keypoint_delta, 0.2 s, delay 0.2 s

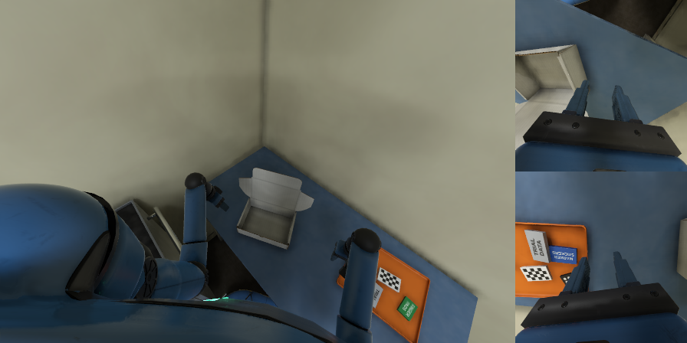R 331 780 187, 0 100 -1, -89 1 46, 45. L -169 763 424, 30 95 8, -76 19 62, 44. Base. Camera 893, 0 77 64, 100 0 0

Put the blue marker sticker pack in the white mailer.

R532503492524501515474501487 L500499499 B500500500
